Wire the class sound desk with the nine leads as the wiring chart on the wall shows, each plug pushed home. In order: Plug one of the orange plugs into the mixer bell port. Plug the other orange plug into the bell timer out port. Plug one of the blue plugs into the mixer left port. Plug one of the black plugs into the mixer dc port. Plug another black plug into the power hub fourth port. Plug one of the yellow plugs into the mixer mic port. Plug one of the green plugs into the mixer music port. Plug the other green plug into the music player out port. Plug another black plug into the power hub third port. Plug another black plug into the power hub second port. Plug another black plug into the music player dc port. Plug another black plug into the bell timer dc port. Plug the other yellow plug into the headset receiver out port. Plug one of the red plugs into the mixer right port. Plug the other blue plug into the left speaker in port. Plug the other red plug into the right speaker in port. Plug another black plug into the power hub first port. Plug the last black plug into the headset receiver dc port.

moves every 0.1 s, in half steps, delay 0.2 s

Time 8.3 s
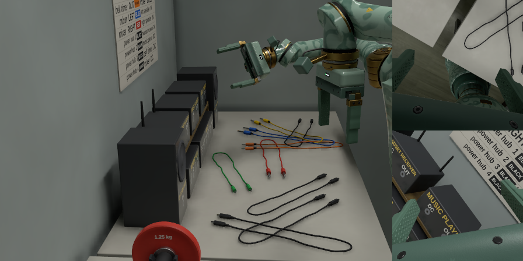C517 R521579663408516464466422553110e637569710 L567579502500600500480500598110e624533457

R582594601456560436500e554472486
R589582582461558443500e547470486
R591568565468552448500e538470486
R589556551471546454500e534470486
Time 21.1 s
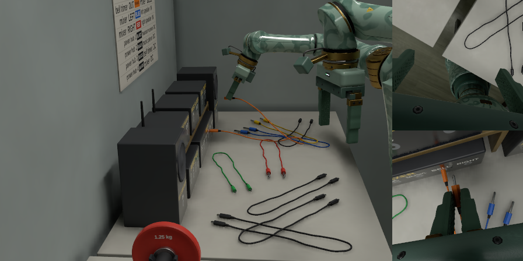C517 R524613720454589506515501599010e622570710 L567579502500600500480500598110e624533457

R473500505502500501500
hold
hold
hold
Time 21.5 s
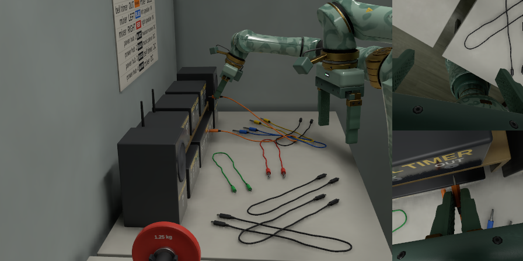C517 R515613723454588507514500599010e611573707 L567579502500600500480500598110e624533457

hold
R496498500
R493498501
R490498502
R490496502
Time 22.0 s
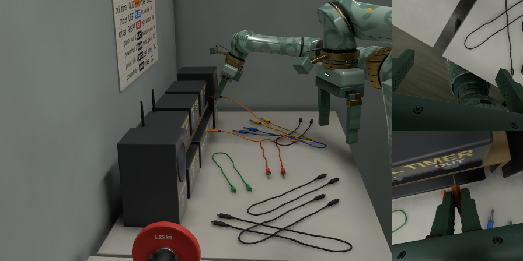C517 R515613723454588507514500599010e610573707 L567579502500600500480500598110e624533457

R490498502
R490498502
R492498503
R491498500
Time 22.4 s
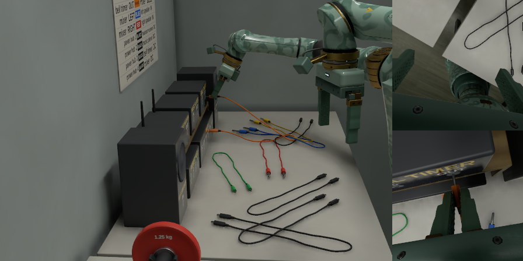C517 R512613723454588507514500599010e608574706 L567579502500600500480500598110e624533457

R490498502
R487498503
R487498503
R487498503
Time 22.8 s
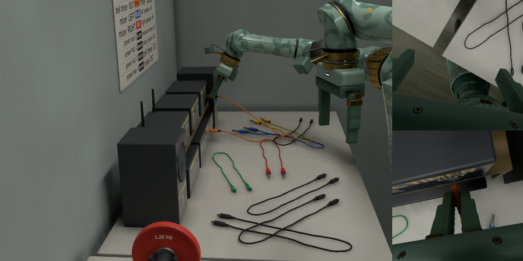C517 R511613724454589507514500599010e605575705 L567579502500600500480500598110e624533457

R485498504
R483500503
R487498503
R487498503
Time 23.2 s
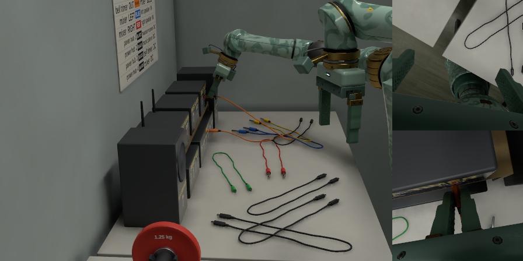C517 R509613724455589506513500599010e603575704 L567579502500600500480500598110e624533457

hold
hold
R495498502
R500500500500502504520
R500498500
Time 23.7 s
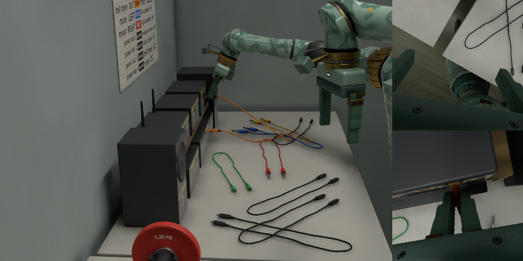C517 R509613724455589506513500599010e602575704 L567579502500600500480500598110e624533457

R500498500501500503500
hold
R504498500
R516484499
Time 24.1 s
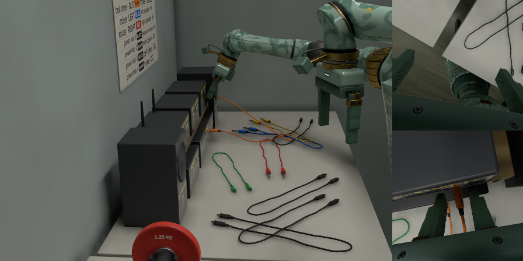C517 R508613724454589506514500599030e603575704 L567579502500600500479500598110e624533457

R530474499500502500500
R555484503501510503500
R572508507501520503500
R574542512499526502500
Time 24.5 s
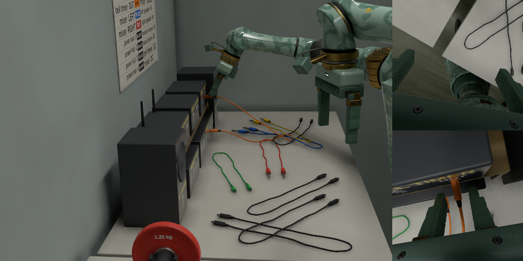C517 R512610724454588507515500599030e607574706 L567579502500600500480500598110e624533458

R568570516499528502500e570490512
R564584519499526502500e559490507
R560584519499524502500e547488503
R559580516500520500500
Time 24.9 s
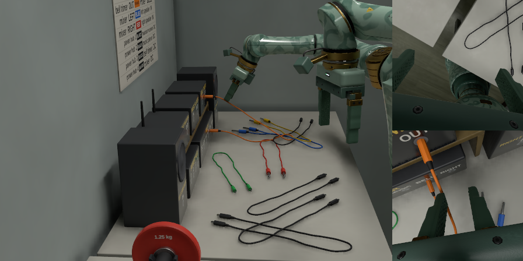C517 R527618726454587517532499595030e624570710 L567579502500600500480500598110e624533457

R554570513500516500500
R544554511500510500500
R532538507
R516518504
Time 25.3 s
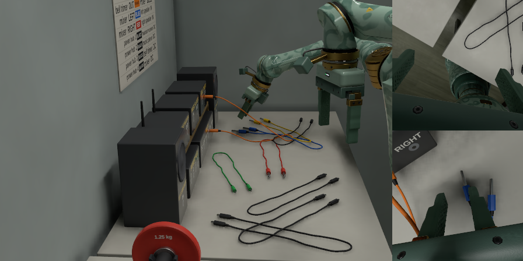C517 R539636730456587524547500588030e633568710 L567579502500600500480500598110e624533457

hold
hold
hold
hold
R494510504500492500500
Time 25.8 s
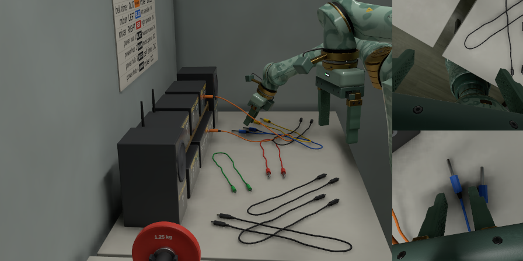C517 R544641731457587524548500588030e635567710 L567579502500600500480500598110e624533457

R488520505500486500500
R483528507500486500500
R485532508500488500500
R488528505502492501500
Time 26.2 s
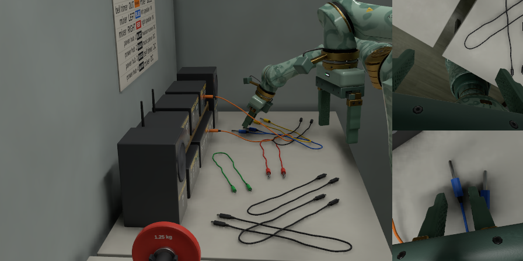C517 R542644732455587521542500591030e633568710 L567579502500600500480500598110e624533457

R494522504
R496510503
R499502502499500502470
hold
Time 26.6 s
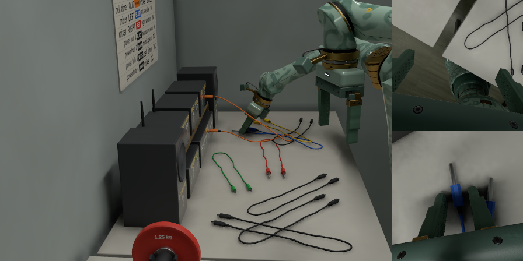C517 R539650733454587520538499592030e628570710 L567579502500600500480500598110e624533457

R503498499500500500500
hold
R500496500
R504476500
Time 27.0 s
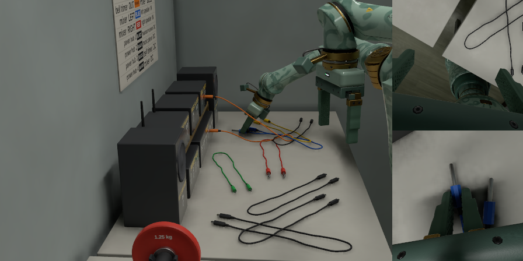C517 R539650733454586519538500592012e628570710 L567579502500600500480500598110e624533457

R511452496
R523426494e545484500
R537412489e562480497
R548412475498498499500e568474494
